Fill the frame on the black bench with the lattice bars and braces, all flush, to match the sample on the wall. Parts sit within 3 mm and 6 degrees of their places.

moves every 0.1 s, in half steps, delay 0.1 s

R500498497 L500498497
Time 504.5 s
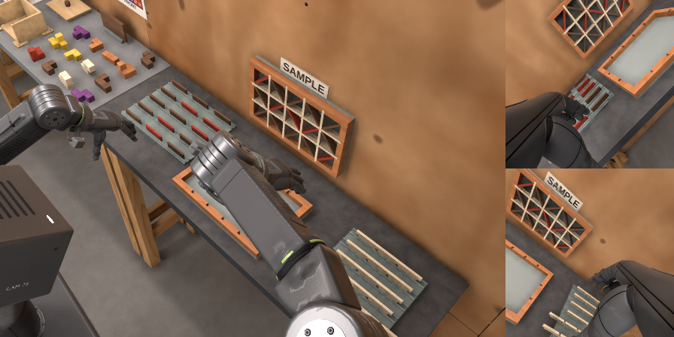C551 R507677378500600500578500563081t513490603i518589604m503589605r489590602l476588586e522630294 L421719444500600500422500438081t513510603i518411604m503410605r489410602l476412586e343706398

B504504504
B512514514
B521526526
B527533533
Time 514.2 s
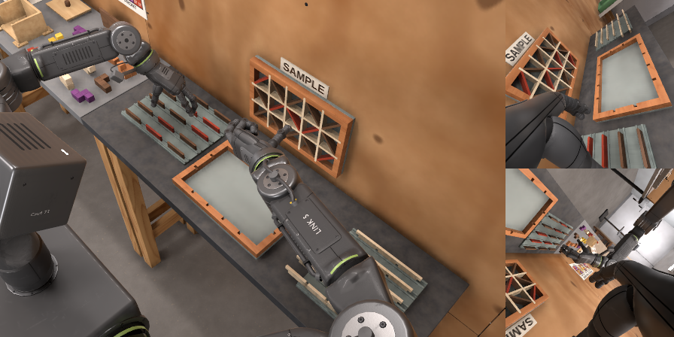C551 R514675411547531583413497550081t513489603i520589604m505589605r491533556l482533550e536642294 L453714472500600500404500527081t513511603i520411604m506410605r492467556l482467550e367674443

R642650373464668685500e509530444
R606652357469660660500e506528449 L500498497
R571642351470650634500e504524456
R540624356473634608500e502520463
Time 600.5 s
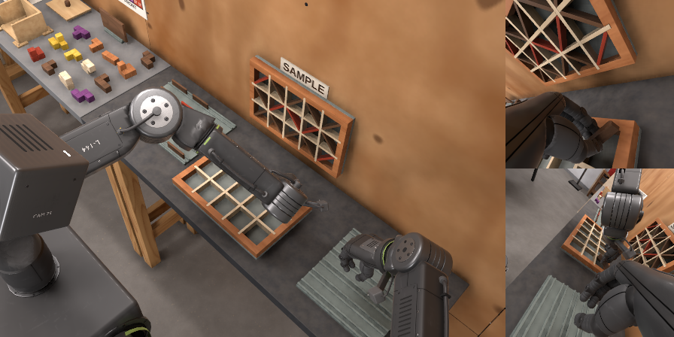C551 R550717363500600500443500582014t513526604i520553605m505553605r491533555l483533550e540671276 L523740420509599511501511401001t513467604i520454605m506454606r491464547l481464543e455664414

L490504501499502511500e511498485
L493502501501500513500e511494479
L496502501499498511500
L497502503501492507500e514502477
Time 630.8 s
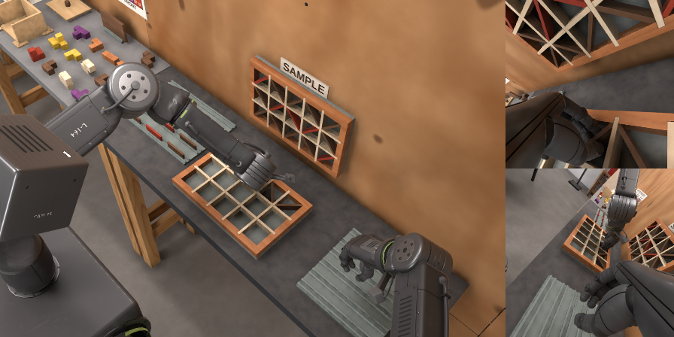C551 R550717363500600500443500582014t513526604i520553605m505553605r491533555l483533550e540671276 L504744439499600506504506400004t512471605i521454605m505454604r491464547l482465543e443660427

Lt500505500i500494500m500493501r500500501l500500501
Lt500503500m500491501l500500502
Li499496500m500490501r500502505l500501502
L496502504m500489502r500501503l501502505
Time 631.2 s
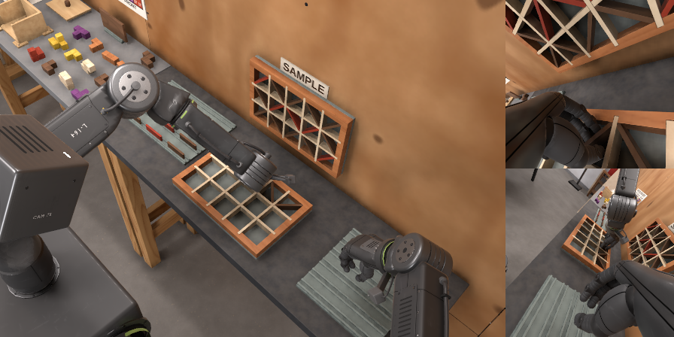C551 R550717363500600500443500582014t513526604i520553605m505553605r491533555l483533550e540671276 L504744439499600506504506400011t512475605i521448605m505453603r491465548l481465544e443661427

Lm500489503l500501503
L494500505m501488503r500500502
L494496505m501487503l500500501
L494482505m501487504
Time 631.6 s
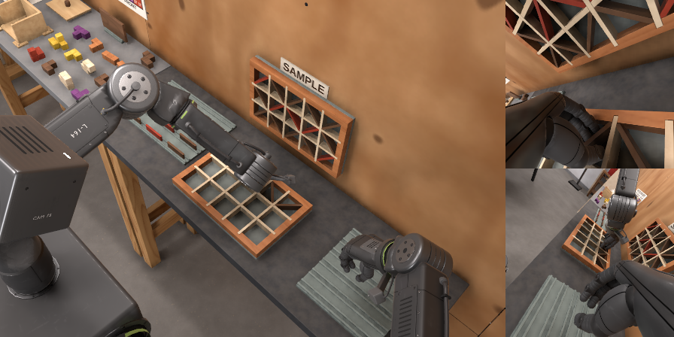C551 R550717363500600500443500582014t513526604i520553605m505553605r491533555l483533550e540671276 L504744439499600506504506400013t512475605i520447605m505451603r491466552l481467547e443661427

L491466508m500487504r500500502l501500501
L473456530499508499500l501500501
L452452557499516499500m500494502r500500502e434460540
L430462581497524500500m500502500l500500501e409458552
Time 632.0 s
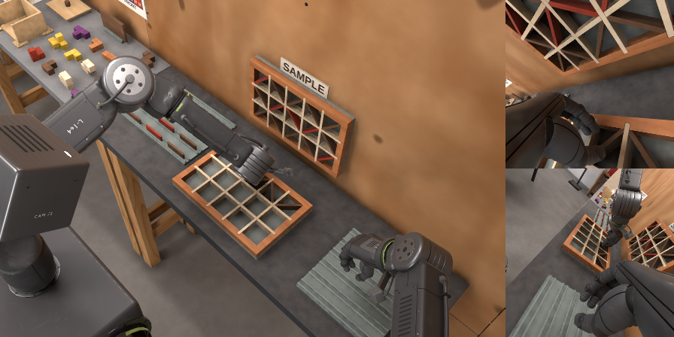C551 R550717363499600500443500582014t513526604i520553605m505553605r491533555l483533550e540671276 L501738443499600506501506400020t512475605i520447605m506438607r491466554l482467549e437656430

L418478597497528500500m500508498
L415490606496530501500m500508498e380502564
L415494609496532501500e362530567
L415496611497532500500e355554563
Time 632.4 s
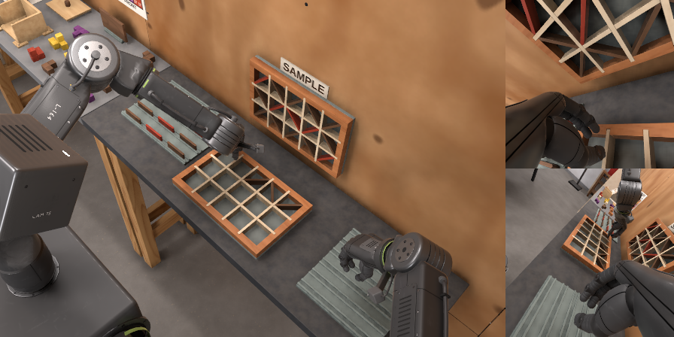C551 R550717363500600500443500582014t513526604i520553605m505553605r491533555l483533550e540671276 L490735457500600504487504401016t512475605i520447605m506445606r491466555l482467550e424653437

L412498611500532500500e354564550
L412498611500532500500e368550532
L413498610500532500500e383544519
L415498609497532500500e396540510
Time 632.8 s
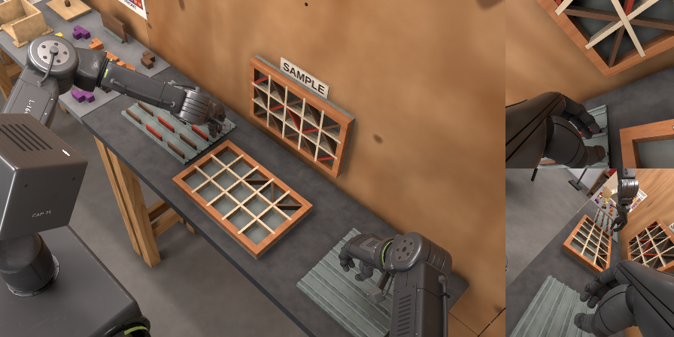C551 R550717363500600500443500582014t513526604i520553605m505553605r491533555l483533550e540671276 L476735475500600503469503405016t512475605i520447605m506446605r491466555l482467550e401661446

L415498609497530500500e408530502
L412498608497530500500e422520497
L410498610499532499500
L413498610500532500500
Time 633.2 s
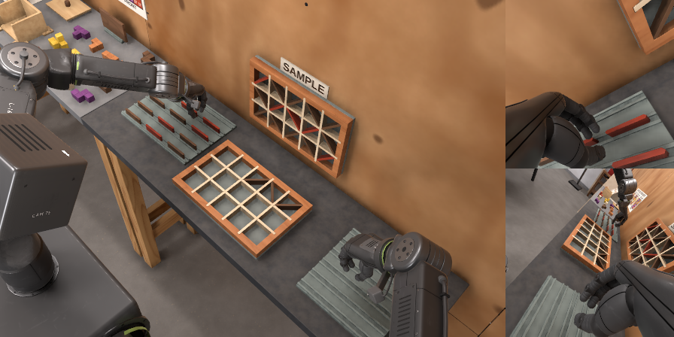C551 R550717363500600500443500582014t513526604i520553605m505553605r491533555l483533550e540671276 L462735492500600501453501412016t512475605i520447605m506446605r491466555l482467550e385666447

L415498609500532500500
L416504604500530500500
L419510599500528500500
L432518580500524500500
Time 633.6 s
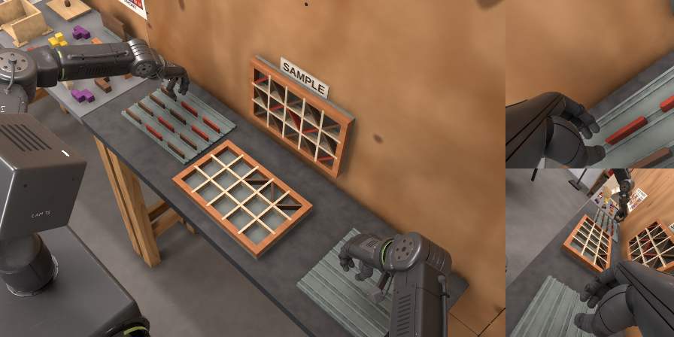C551 R550717363500600500443500582014t513526604i520553605m505553605r491533555l483533550e540671276 L449735510500600499438499421016t512475605i520447605m506446605r491466555l482467550e378669446

L450524558501518499500
L471520531
hold
hold
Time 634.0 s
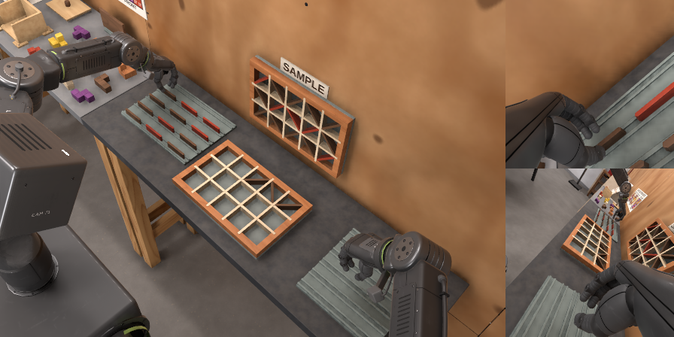C551 R550717363500600500443500582014t513526604i520553605m505553605r491533555l483533550e540671276 L440739520501600499431500428016t512475605i520447605m506446605r491466555l482467550e379675447

hold
hold
L503508495
L506516492501500501500
L506524492
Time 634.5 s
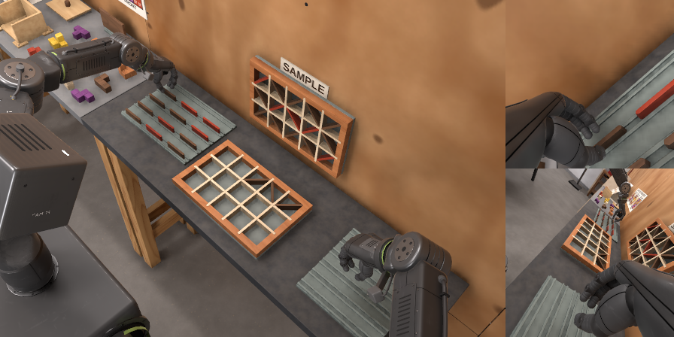C551 R550717363500600500443500582014t513526604i520553605m505553605r491533555l483533550e540671276 L441740519501600500431500428016t512475605i520447605m506446605r491466555l482467550e380676447

L503522495
L502516496
hold
hold
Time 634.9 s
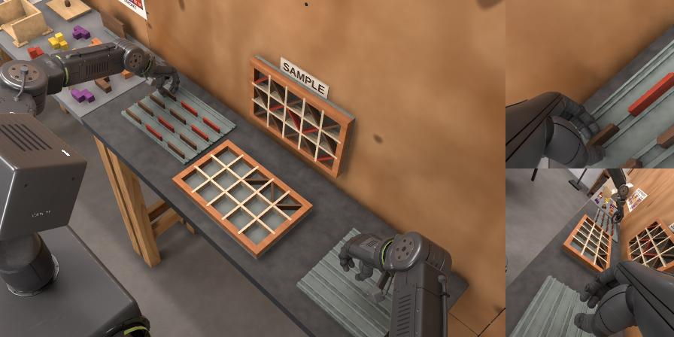C551 R550717363500600500443500582014t513526604i520553605m505553605r491533555l483533550e540671276 L442743519500600500431500428016t512475605i520447605m506446605r491466555l482467550e381677447

hold
Lt500497500i500502500m500503500
Lt500494500i500505500m500505500
Lm500505500
Lt500494500i500505500m500506500
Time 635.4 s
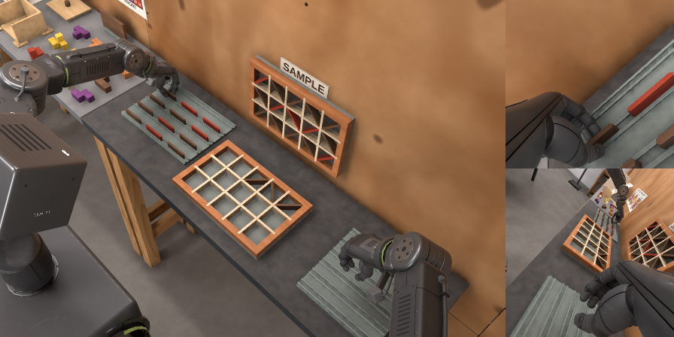C551 R550717363500600500443500582014t513526604i520553605m505553605r491533555l483533550e540671276 L442743519500600500431500428007t512470605i520451605m506451605r491466555l482467550e381677447

Lt500494500i500505500m500506500
Lt500497500i500505500m500506500
Lt500496498i500502499m499502498
Lt501490496i499503498m499503497r500500499l501500499
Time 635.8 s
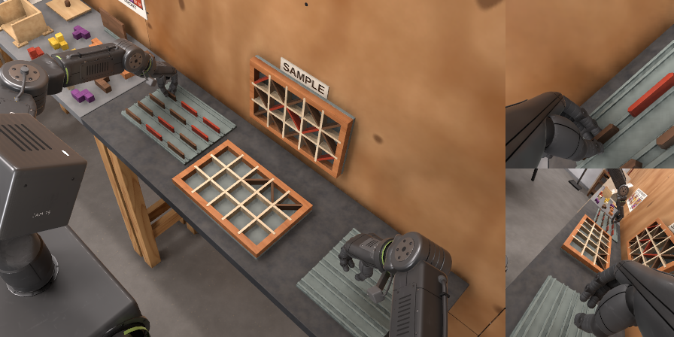C551 R550717363500600500443500582014t513526604i520553605m505553605r491533555l483533550e540671276 L442743519500600500431500428003t512470606i520454606m506454607r491466555l482467550e381677447

Lt502484494i498504498m499505497r500500498l501500498
L497498497t502484494i498506498m499506497
L497494497m499507497r500500498l500500498
L497480497t502486495i499507497r500500498l500500498
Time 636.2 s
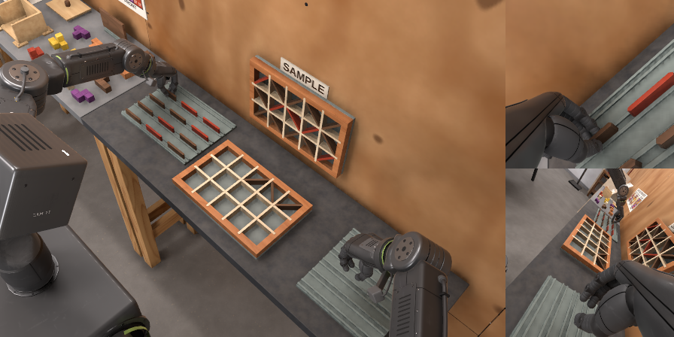C551 R550717363500600500443500582014t513526604i520553605m505553605r491533555l483533550e540671276 L441743519500600500431500428002t512467604i520453606m505453606r491466553l482467548e381677447

Re500500503 L502462493500502500500r500500498e499478501
L514444477500508500500
L531438456499514499500r500500498l501499498
L549448429499522499500
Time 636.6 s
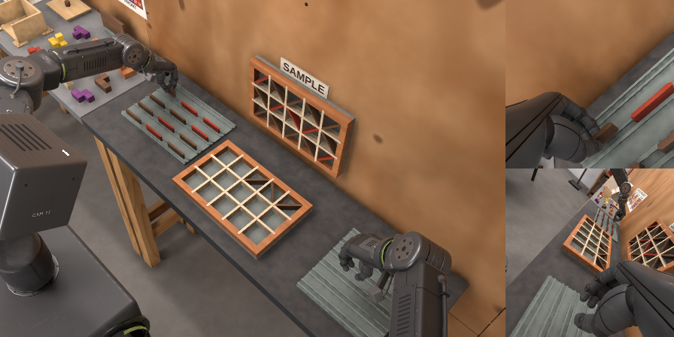C551 R550717363500600500443500582014t513526604i520553605m505553605r491533555l483533550e540671276 L443738517500600500429500429001t512467604i520453605m505453605r491466551l482467546e379674447

L565464407497528497500
L577482394497534497500t501486495r500499498l500500498
L584494387496536496500e508488500
L586498386497536494500
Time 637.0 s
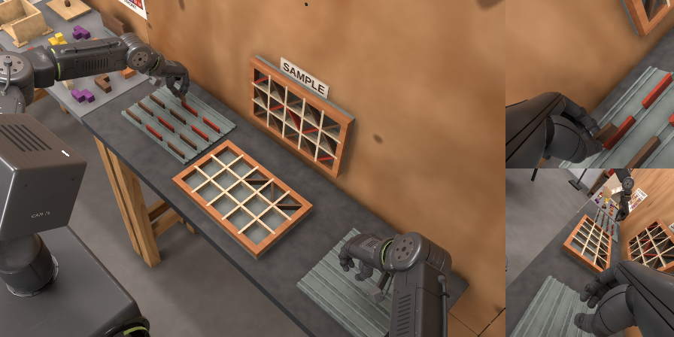C551 R550717363500600500443500582014t513526604i520553605m505553605r491533555l483533550e540671276 L453732504501600499419500441001t512467604i520453605m505453605r492466549l482466544e376671446

L584498384496536496500
L583498383496536496500r500499499l500499500
L583498383496538496500
L583500383497538494500e539498505
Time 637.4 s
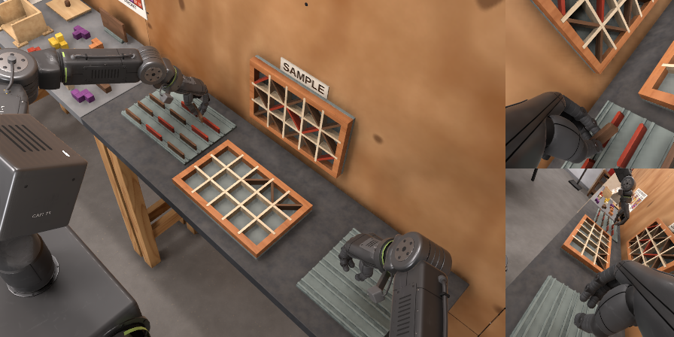C551 R550717363500600500443500582014t513526604i520553605m505553605r491533555l483533550e540671276 L467732485503600498409502458001t512467605i520454605m504453605r492465548l482465543e379669446

L584500381497536494500e551496506
L583500383497536494500e555496504
L581500384496536496500
L578504390496536496500
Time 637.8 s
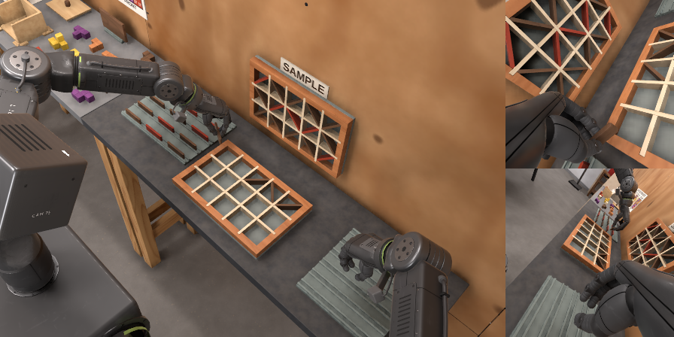C551 R550717363500600500443500582014t513526604i520553605m505553605r491533555l483533550e540671276 L483732465505600496402504480001t512467605i520454605m504453605r492464547l482465543e388669447

L574512396496532496500
L557522417497526497500
L540528440499518496500
L520522466
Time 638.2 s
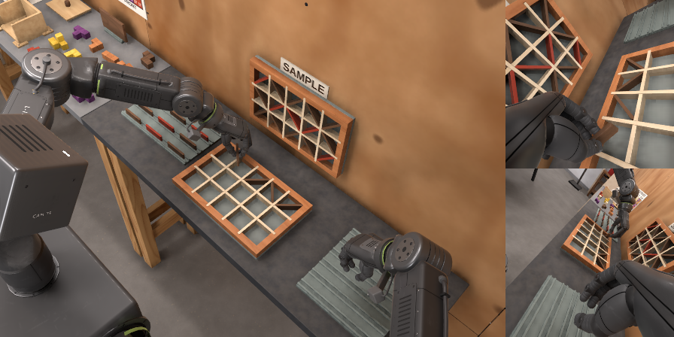C551 R550717363500600500443500582014t513526604i520553605m505553605r491533555l483533550e540671276 L494735450506600493400505496001t512467605i520454605m504453605r492464547l482465543e397671447

hold
hold
hold
hold
hold
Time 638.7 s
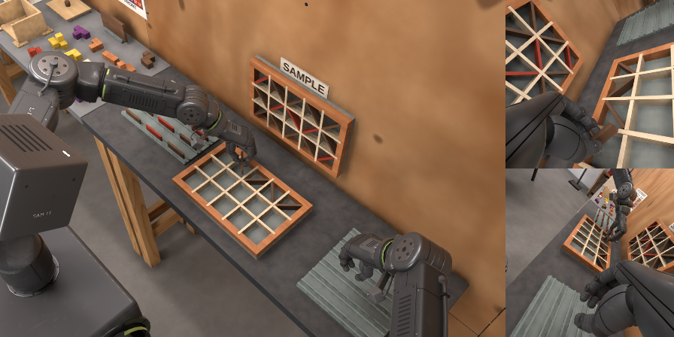C551 R550717363500600500443500582014t513526604i520553605m505553605r491533555l483533550e540671276 L495737448507600493400506498001t512467605i520454605m504453605r492464547l482465543e398672447

L497500500
hold
L497500500
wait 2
L496504498494506503500
L496506496490510504500e508514500
L495510497491510505500
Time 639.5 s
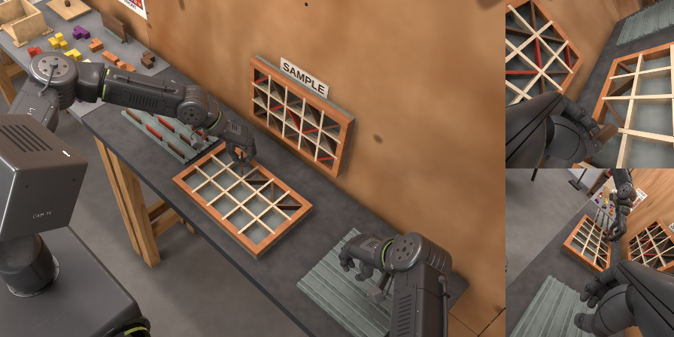C551 R550717363500600500443500582014t513526604i520553605m505553605r491533555l483533550e540671276 L495737449506599492400506499001t512467605i520454605m504453605r492464547l482465543e398672447

L496512498497508503500
L497510503503506500500
L498506504507504499500
L498504504510502499500
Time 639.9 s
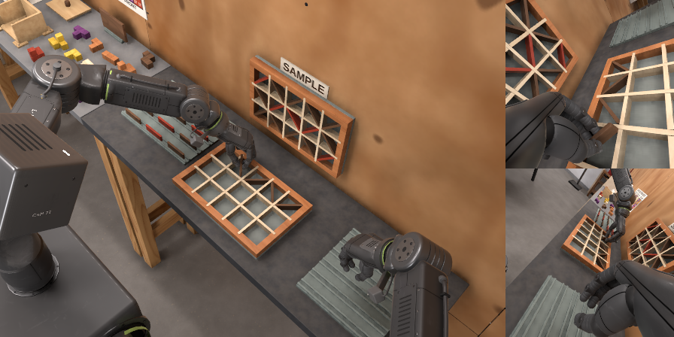C551 R550717363500600500443500582014t513526604i520553605m505553605r491533555l483533550e540671276 L494739449504599490400504504001t512467605i520454605m504453605r492464547l482465543e399674447

L499502501513500499500
L499502499511496501500t500487495i498508497
L500502500508492500500
L501502499506490500500
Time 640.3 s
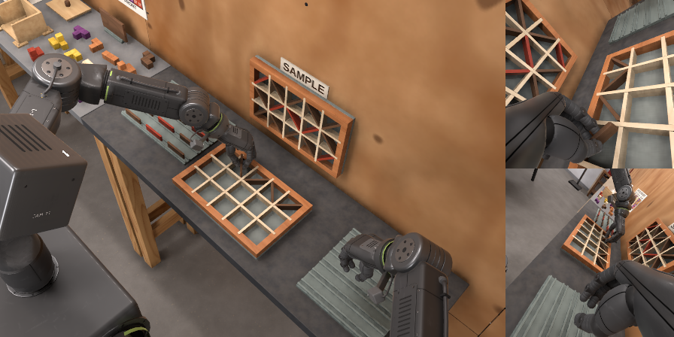C551 R550717363500600500443500582014t513526604i520553605m505553605r491533555l483533550e540671276 L494740449504600496400504502001t512467605i520454605m504454605r492464547l482465543e399673447

L501502499504488499500e511482498
L500500500503496500500
L497500500503504500500
L496498501501510499500
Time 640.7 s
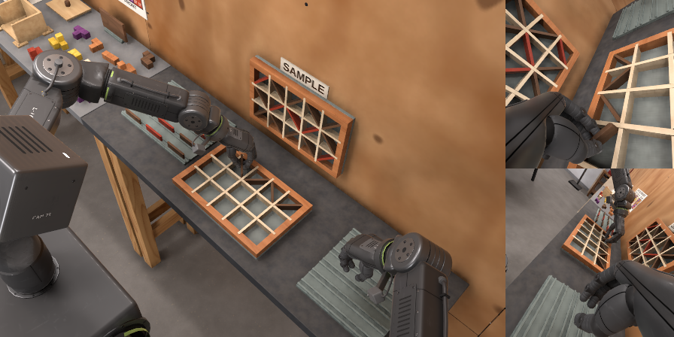C551 R550717363500600500443500582014t513526604i520553605m505553605r491533555l483533550e540671276 L495740449504600498400504499001t512468605i520454605m504454605r492464547l482465543e400671447

L494500500501510499500
hold
L497504497501500499500
L497510497503496500500
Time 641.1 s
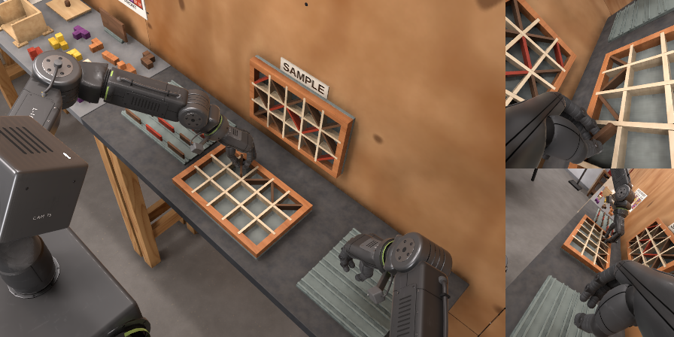C551 R550717363500600500443500582014t513526604i520553605m505553605r491533555l483533550e540671276 L494740449504600499400504504001t512468605i519454605m504454605r492464547l482465543e400671447

L497514497
L497516497
L497518497
hold
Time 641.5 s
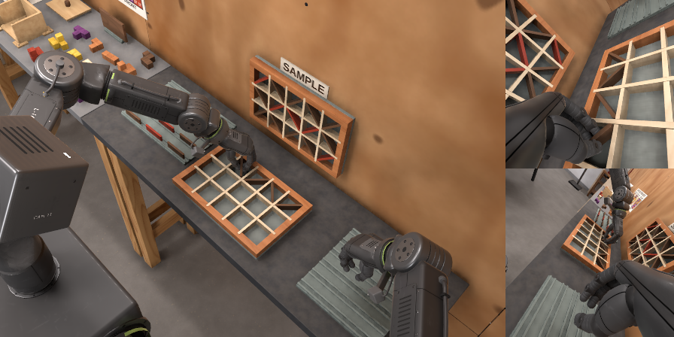C551 R550717363500600500443500582014t513526604i520553605m505553605r491533555l483533550e540671276 L494743448504600500400504502001t512468605i519454605m504454605r492464547l482465543e400671447

hold
hold
Lt500490496i499505498m500505497
L497502500t500496499i500502499m500502499
Lt500501500i500499500m500499500
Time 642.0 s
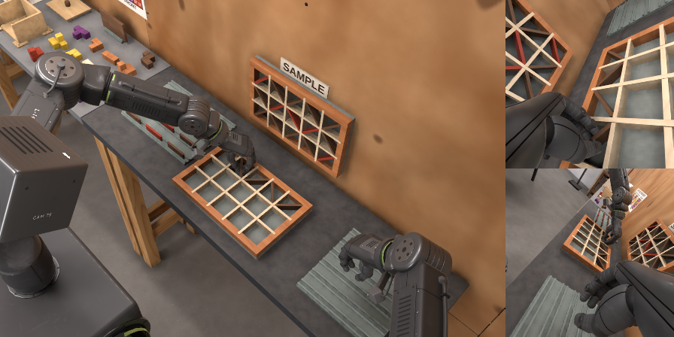C551 R550717363500600500443500582014t513526604i520553605m505553605r491533555l483533550e540671276 L494744448504600500400504502001t511468604i519454605m504454605r492464547l482465543e401672447

Lt500501500i500498500
Lt500502500i500498500m500498500
Lt500502500i500498500m500497500
Lt500505500i500495500m500493500r500500501l500501501
Lt501504500m500492501r500501504l500501503
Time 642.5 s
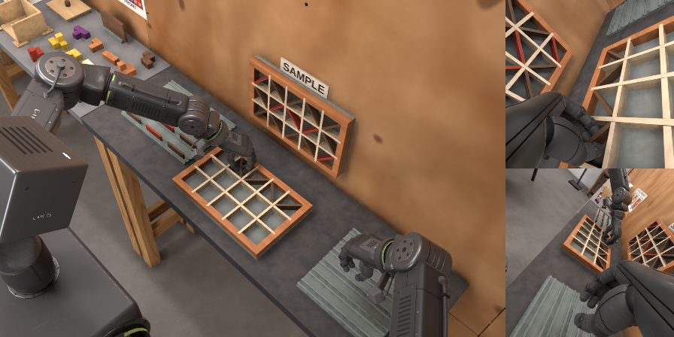C551 R550717363500600500443500582014t513526604i520553605m505553605r491533555l483533550e540671276 L494744448504600500400504502007t511471605i520451605m505453605r492464548l482465543e400672447

Lm501492501r500501503
Lm501491502r500502503l501501505
Lt501500500r500502503
L501496499m501491502l500501503
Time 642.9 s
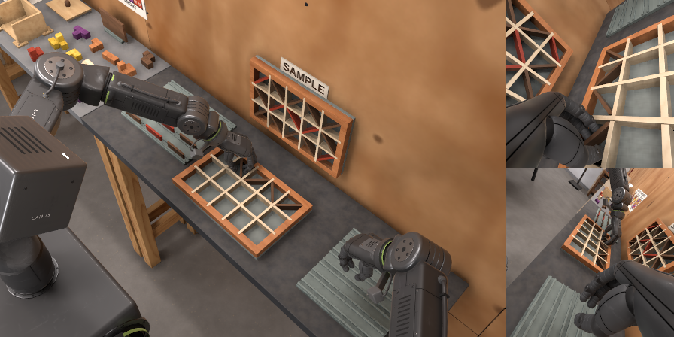C551 R550717363500600500443500582014t513526604i520553605m505553605r491533555l483533550e540671276 L494744448504600500400504502013t512474605i520447605m505450604r492467552l482467548e400672447

L500492500r500500502
L501476501m500491502l500500501
L497460508500496500500m500492502r500500501
L480452534499486501500r500500501
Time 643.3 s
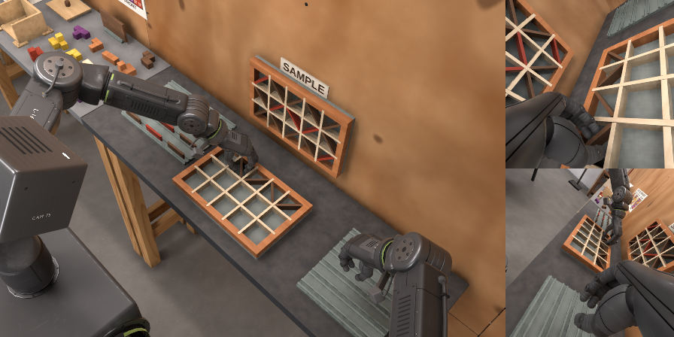C551 R550717363500600500443500582014t513526604i520553605m505553605r491533555l483533550e540671276 L494742449504600500400504502017t513474605i520447605m506443606r492467554l482467550e400672447

L460450563499474501500m500503500e462476502
L440462589499464501500m500506499r500499501e448478501
L431476602499456501500e449482500
L426490609500454503500
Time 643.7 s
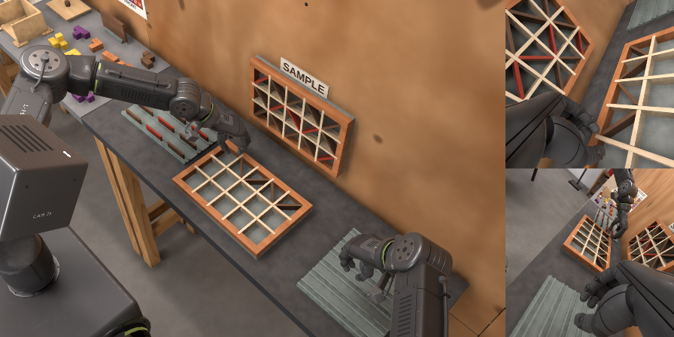C551 R550717363500600500443500582014t513526604i520553605m505553605r491533555l483533550e540671276 L488735459504600500401504487016t513474605i520447605m506445606r492466555l482467550e394668447

L427496611500452503500
L427498611500452503500
L426498612500452503500
L425498611500452503500e477500499
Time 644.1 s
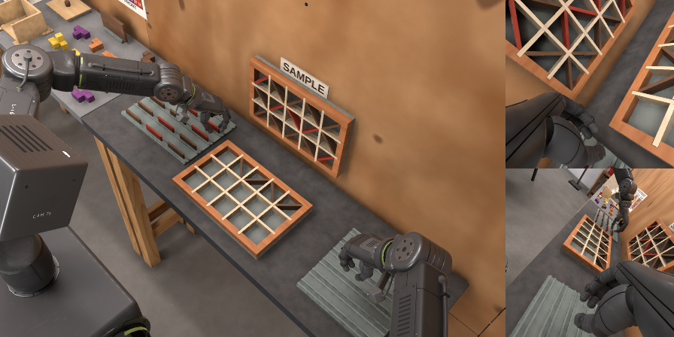C551 R550717363500600500443500582014t513526604i520553605m505553605r491533555l483533550e540671276 L475735479502600499409502459015t513474605i520447605m506446605r492466555l482467550e385668447

L423498612500452503500e482498498
L427504608500454503500e494500500
L432510601500458503500
L447520579501466501500
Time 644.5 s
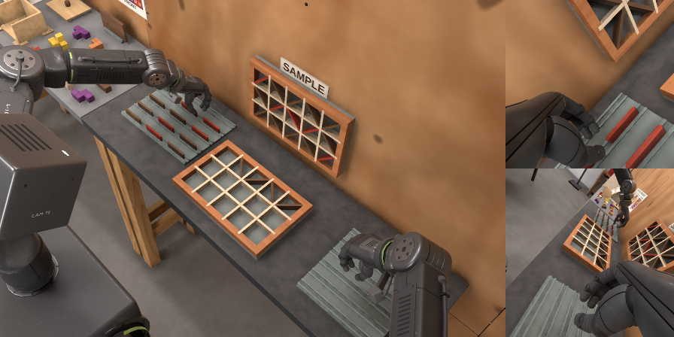C551 R550717363500600500443500582014t513526604i520553605m505553605r491533555l483533550e540671276 L464735495501600499421500439015t513474605i520447605m506446605r492466555l482467550e382668447

L462526556501476501500
L477522528501486501500
hold
hold
